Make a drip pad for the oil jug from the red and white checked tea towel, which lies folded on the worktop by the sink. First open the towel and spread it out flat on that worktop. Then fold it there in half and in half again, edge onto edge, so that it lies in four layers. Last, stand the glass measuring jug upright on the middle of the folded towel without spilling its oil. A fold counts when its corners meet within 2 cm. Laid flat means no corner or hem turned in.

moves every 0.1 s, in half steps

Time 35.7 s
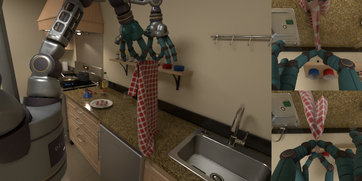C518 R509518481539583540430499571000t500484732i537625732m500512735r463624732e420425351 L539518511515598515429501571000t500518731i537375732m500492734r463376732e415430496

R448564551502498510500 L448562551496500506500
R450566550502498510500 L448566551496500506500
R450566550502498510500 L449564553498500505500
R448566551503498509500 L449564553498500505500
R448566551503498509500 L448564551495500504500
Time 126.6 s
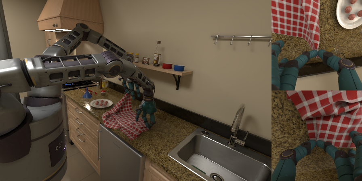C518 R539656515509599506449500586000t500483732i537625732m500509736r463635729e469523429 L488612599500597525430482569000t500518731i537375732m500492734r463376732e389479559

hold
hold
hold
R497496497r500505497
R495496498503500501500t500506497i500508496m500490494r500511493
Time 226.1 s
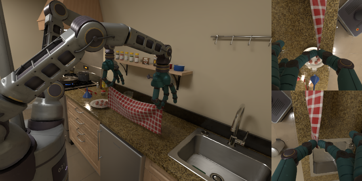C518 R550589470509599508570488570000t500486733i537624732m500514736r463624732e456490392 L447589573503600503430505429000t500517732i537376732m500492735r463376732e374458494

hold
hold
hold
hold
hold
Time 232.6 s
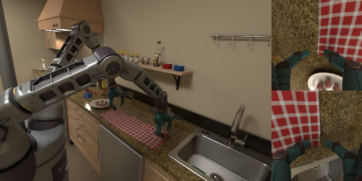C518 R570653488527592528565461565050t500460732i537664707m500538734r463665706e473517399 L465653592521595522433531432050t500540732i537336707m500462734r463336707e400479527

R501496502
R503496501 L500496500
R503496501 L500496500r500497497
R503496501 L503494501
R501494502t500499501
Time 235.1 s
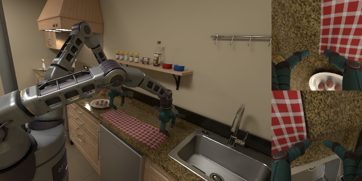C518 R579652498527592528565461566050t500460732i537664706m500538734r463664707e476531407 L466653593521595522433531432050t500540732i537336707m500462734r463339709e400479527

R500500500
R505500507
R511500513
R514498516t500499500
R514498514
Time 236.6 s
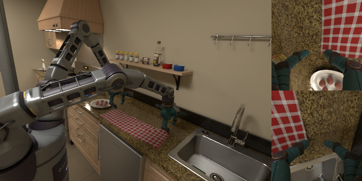C518 R583646502528592528564461566056t500456732i537664706m500541734r463664707e476532409 L466646593521595522433531432055t500543732i537336707m500459734r463339709e397476524

R441442460489464500500 L529444468491464499500
R431476457484452502500t500501500 L544474463487452500500
R427488457482448502500 L556486460487450500500
R422492456480448503500 L556490456487448500500
R420488455482448502500 L552488455489448500500
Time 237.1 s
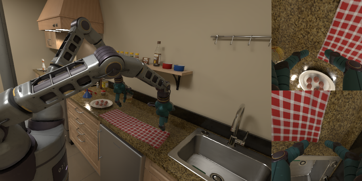C518 R566639492520595526533469589056t500456732i537664706m500541734r463664707e473515397 L477639584514597519466523409056t500543732i537336707m500459735r463339709e403474518

R419486453480448503500 L549486454489448500500
R420488451480448503500 L552486455489450500500
R420490455480448503500 L552488455487450499500
R421492459480448503500 L551490454487450499500
R420492468480448503500 L547492455487450499500
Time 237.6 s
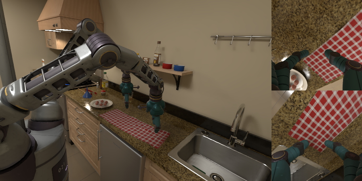C518 R546637480511598518488483598056t500456732i537664706m500541734r463664707e470504387 L489636573506599513512512401056t500543732i537336707m500459735r463339709e414476516

R419494477482450502500 L547494453489450498500e541518502
R413498496486456503500 L545496449491456499500
R406502516491462503500 L544500445494464500500
R404504535492468503500 L542502446496472501500
R404506546492470503500 L538504448498474501500
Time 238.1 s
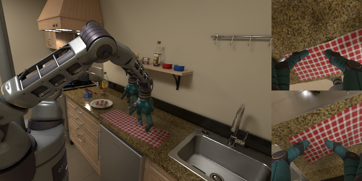C518 R524637481506599511452493588056t500456732i537664706m500541734r463664707e465498387 L501637560501600507548505412056t500543732i537336707m500459735r463339709e424479513

R406508552494472502500 L536504448498472501500
R407508553496470501500 L536506446497472499500
R408506551496470501500 L537506444496472500500
R410506550496470501500 L534508447496472501500
R412512551496472501500 L534512447496474501500
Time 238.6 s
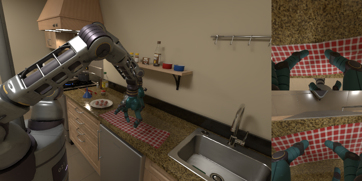C518 R501639494504600508431497572056t500456732i537664706m500541734r463664707e461498397 L510639547498600504569504428056t500543732i537336707m500459735r463339709e433481509

R416520550498476501500 L533518450498476501500
R437532542500484500500 L523532459
R460538532 L512540470499496498500
R483530517 L503530484499500498500
hold
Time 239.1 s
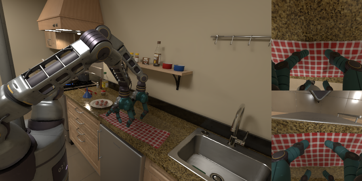C518 R488648504503600507423498564056t500457732i537664706m500541734r463664707e458502407 L516647538497600502577504436056t500543732i537336707m500459735r463339709e441485506

hold
hold
hold
hold
R500516500498498501500 L500520504500498500500
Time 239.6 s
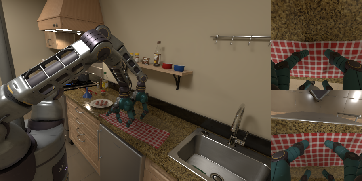C518 R488648504503600508423497564056t500457732i537664706m500541734r463664707e459502407 L516647538498600502577503436056t500543732i537336707m500459735r463339709e441485506

R501534502497496503500 L501540508500496500500e526534518
R501544502497496503500 L500548511500496500500
R503534501499496503500 L500536511500496500500
R498514501 L499514503499498498500
R497500497
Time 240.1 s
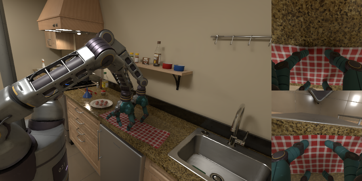C518 R489656505500600505421497561056t500457732i537664706m500541734r463664707e462509410 L517656541497600501579503438056t500543732i537336707m500459735r463339709e445491509

hold
hold
hold
hold
hold
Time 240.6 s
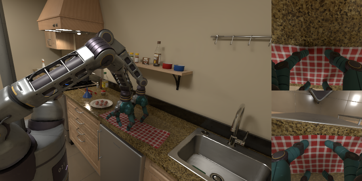C518 R489656505500600506421497561056t500457732i537664706m500541734r463664707e462508410 L516656541498600501579503438056t500543732i537336707m500459735r463339709e445490509

R497498499 L497498499
R497500499 L499502498
R497502499 L499504498
R497504499 L497504499t500501500
hold
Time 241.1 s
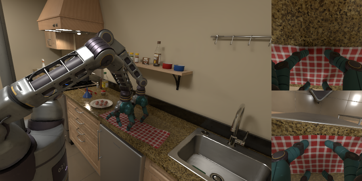C518 R489656505501600505421497561056t500457732i537664706m500541734r463664707e462509411 L517657541498600501578502438055t500542732i537336707m500459735r463339709e445491509

Lt500502500
hold
hold
Lt500502501
R499502498500500500500 Lt500503501
R497504499499500498500 L497502499499498498500
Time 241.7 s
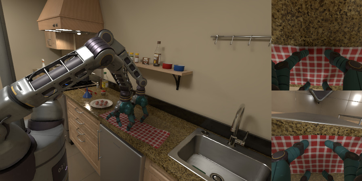C518 R489656505501600505421498561056t500457732i537664706m500541734r463664707e461509411 L517657541499600501578502438055t500543731i537336707m500459735r463339709e445491510

R497502499499500496500
L496502500499500498500
L497500497500500500500t500503501
R499502496
Rt500499500m500500501
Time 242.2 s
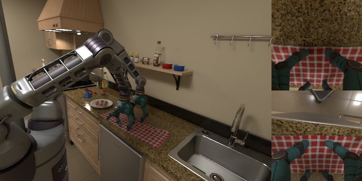C518 R488657505503600504421500562056t500457732i537664706m500541734r463664707e460508412 L516657541500600500579500438056t500544732i537336707m500459734r463339709e444490510

L497502499t500502501
hold
Lm500500501
hold
Rt500502500m500498501 Lt500499501m500501501r500497497
Rt500505500m500495500 Lt500495500m500505500
L497502499500500500500
Rt500505500m500494500 L497502499t500494500m500506500
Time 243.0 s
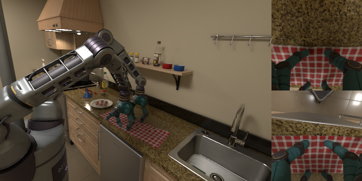C518 R488657505503600504421500561050t500459732i537664706m500538735r463664707e460508412 L517657541500600500579500438051t500541732i537336707m500462735r463340710e443490511

R499504496t500505500m500495500 Lt500494500m500505500
Rt500505500m500495500 Lt500494500m500505500
Rt500505500m500495500 Lt500494500m500505500
Rt500505500m500495500 Lt500494500m500505500
Rt500505500m500495500 Lt500495500m500505500
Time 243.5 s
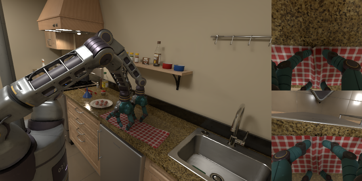C518 R489657505503600504421500561038t500465732i537664706m500532734r463664707e460508412 L517657541501600500579499438037t500534732i537336707m500469734r463340710e443490511

Rt500505500m500495500 Lt500495500m500505500
Rt500505500m500496500 Lt500495500m500505500
Rt500505500m500496500 Lt500495500m500505500
Rt500505500m500496500 Lt500495500m500505500
Rt500504500m500496500 Lt500495500m500505500
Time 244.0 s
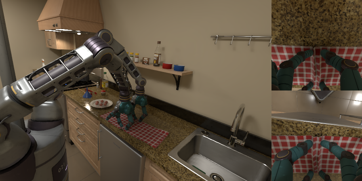C518 R489657505503600504421500561026t500471732i537664706m500526734r463664707e460508412 L517657541501600500579499438024t500528732i537336707m500476734r463340710e443490511

Rt500504500m500496500 Lt500495500m500505500
Rt500504500m500496500 Lt500495500m500505500
Rt500504500m500496500 Lt500495500m500505500
Rt500504500m500496500 Lt500495500m500505500
Rt500504500m500496500 Lt500495500m500505500
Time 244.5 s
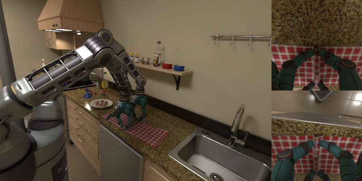C518 R489657505503600504421500561016t500476731i537664706m500521734r463664707e460508412 L517657541501600500579499438011t500521732i537336707m500482735r463340710e443490511

Rt500504500 Lt500495500m500505500
Rt500504500m500496500 Lt500495500m500505500
Rt500504501 Lt500495500m500505500
Rt500504501m500496501 Lt500495500m500506500
Rt500504500m500496500 Lt500499500m500503499
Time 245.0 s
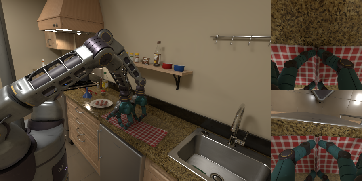C518 R489657505504600504421500561007t500481732i537664706m500517734r463664707e460508412 L517657541501600500579499438002t500517732i537336707m500486735r463340710e443490511

Rt500505500m500495500 Lt500494498i500503502m500510496r500499499
Rt500500499m500495500 Lt500490496i500508507m500516493r500504503
Rt500501500m500499500 Lt500488495i500510509m500519492r500509507
Rt500505498i500498502m500494497r500498501 Li500510508r500510508
Rt500510497i500491507m500488495r500494505 Li500510508r500507505
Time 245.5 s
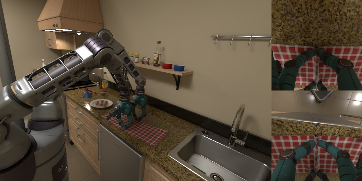C518 R489657505503600504421500561004t500482732i537664707m500514735r463663707e460508412 L517657541501600500579499438001t500516732i537346715m500487735r463352720e443490511

R497500497t500512495i500490508m500484493r500490509 L495500498i500510508r500504503
R494480502i500490508r500490508 L494480500i500505504r500503502
R493456505504500499500i500490507r500490508 L490456502501498502500i500504503r500504502
R490436508506500498500i500490507r500490508 L489434504r500502501
R489428504508500497500i500489507r500489507 L486428503r500503502
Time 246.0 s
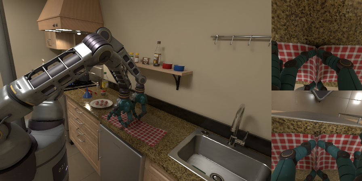C518 R488650507504600506421500561001t500483732i537648718m500513734r463650719e458504410 L515650542500600500579500439000t500516732i537357724m500487735r463359724e440487509

R489432504508500497500i500489507r500489507 L488430507501500502500r500506504
R489436506508500497500i500489506 L490438508501500504500r500506503
R493458505i500489506r500491505 L494458507r500502501
R496480501i500490505r500491505 Lr500501500
Ri500492504r500492504 Li500501500r500504502
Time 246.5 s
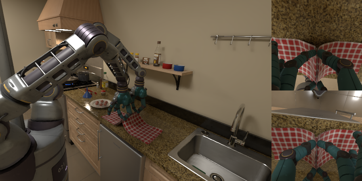C518 R486638508506599511421498561001t500483732i537632728m500513734r463634728e455496405 L513638543499600501579501439000t500516732i537358724m500487735r463363727e434481507

Ri500493504r500494503 Lr500504502
Ri500495503r500495502 L499496496i500501501r500504502
Ri500496502r500495502 Li500506503r500504502
hold
R497496497r500497501 L496494495i500503502r500503501
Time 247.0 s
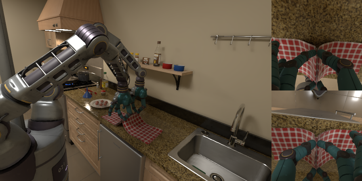C518 R486638508506599510421498561001t500483732i537624732m500513734r463626732e455497405 L514638543499600501579502439000t500516732i537364727m500487735r463369730e434482507

R497496497 L496494495i500505502r500503501
Lr500503501
R497496497 Li500502501r500504501
Li500504502
Li500505502
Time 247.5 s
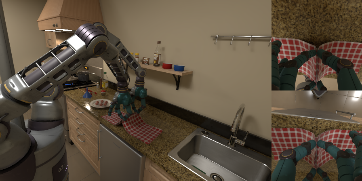C518 R486638508506599510421498561001t500483732i537624732m500513734r463624732e455496405 L513638543499600501579502439000t500516732i537369730m500487735r463376732e434481507

Li500503501
Li500503501
R496492500 L496490500i500503501
R486464507504498499500 L484464510501498502500
R474434516506496498500 L470434522
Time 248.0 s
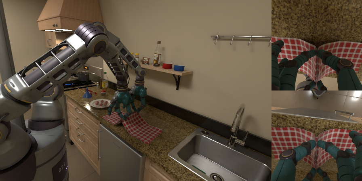C518 R485635509506599512421498561001t500483732i537624732m500513734r463624732e454496405 L512635545498600501580503440000t500516732i537375732m500487735r463376732e433480507

R465414521508494497500 L461414527501496502500
R461412523506494498500 L457412529501496502500
R466416523506494498500 L462416529501494502500
R468418523506494498500 L462418531
R466420523506496498500 L460418532501496502500
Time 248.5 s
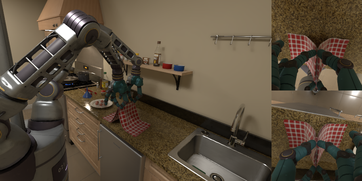C518 R476614515508598518417496556001t500483732i537624732m500513734r463624732e447486400 L502614552498600502582503442000t500516732i537375732m500487735r463376732e419472506

R461420523504496499500 L457418529501496504500
R460420523504496499500 L455418529501494504500
R460420525504494499500 L455418529
R460420525504496499500 L453418530499496503500
R458422524504496499500 L453420530499496503500
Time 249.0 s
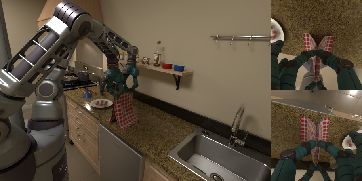C518 R467594522509597522415496553001t500483732i537624732m500513734r463624732e440480398 L491595560497600502584503446000t500516732i537375732m500487735r463376732e405467505

R460422523504496499500 L455420529501494504500
R460422523504494499500 L455420529
R460420523504494500500t500511496 L455420527501496504500
R463424522504496500500 L457424527500496504500
R479442512504496500500 L474440516500496504500
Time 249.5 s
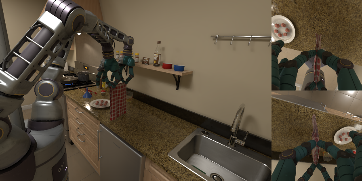C518 R458576528508596525413495549001t500484732i537624732m500513734r463624732e434475397 L481576567496600503586505449000t500516732i537375732m500487735r463376732e395463503

R501468497505496502500 L499466503502496506500
R535506479506496504500 L531504480503498508500
R557536464507498506500 L556534462503500508500
R568550454505498507500 L568550454505500507500
R569546451505498507500 L568548454505500507500
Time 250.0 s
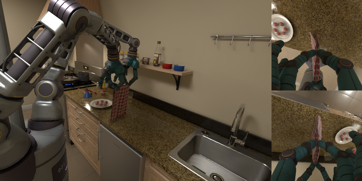C518 R469581522505596529412490547001t500484732i537624732m500513734r463624732e440477391 L491581562491599504586510451000t500516732i537375732m500487735r463375732e403465503

R566540452504498505500 L566540454504500505500e570522504
R564540455502498506500 L566538452503500503500
R563546458502500506500 L563544456505500502500
R564552459500500506500 L563552458503502503500
R562558460500500506500 L560558461503502503500
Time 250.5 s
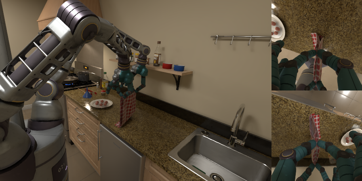C518 R485593512499595531412484545001t500484732i537624732m500513734r463624732e452482383 L507593551485599507585517451000t500516732i537375732m500487735r463375732e421471503

R561560463500498506500 L559560463503500503500
R557562464500498506500 L557562464505500502500
R557558464500500506500 L557560464505500502500
R557558464500500506500 L555560463503500503500
R557560464501500508500 L555558463503500503500
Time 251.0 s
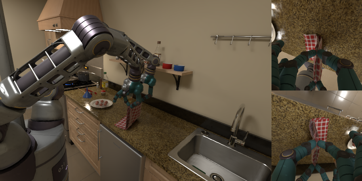C518 R500609503492595530413479544001t500484732i537624732m500513734r463624732e464493379 L522610543479597510585523452000t500516732i537375732m500487735r463375732e440481500

R557562464501500508500 L556560462503502503500
R560562465500500506500 L557562464505502502500
R558560466500500506500 L557562464505502502500
R557560464500500506500 L557560464505500502500
R557560464500500506500 L557560464505500502500e571574485
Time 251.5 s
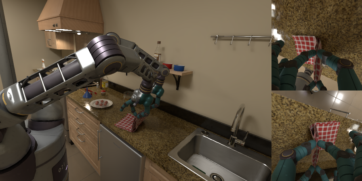C518 R515626495484594530414472543001t500484732i537624732m500513734r463624732e475508376 L537626534474596513583529452000t500516732i537375732m500487735r463375732e459495495

R558562466501498504500 L557560464505500502500
R558562466500500504500 L555562465503502503500
R558560466500500506500 L556560462503502503500
R557560464500500506500 L556560462503502503500
R559560463500500506500 L559560463505500502500
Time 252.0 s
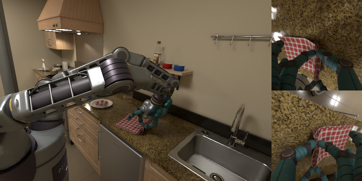C518 R530642486477593530416466542001t500484732i537624732m500513734r463624732e484525375 L552642525469594516581535453000t500516732i537375732m500487735r463375732e475516489

R556552467500500504500 L555554465505500502500
R551544471500500504500 L550546467
R542536474497500503500 L541536472503502501500
R532528477 L532526477
R517514487498502501500 L519514487
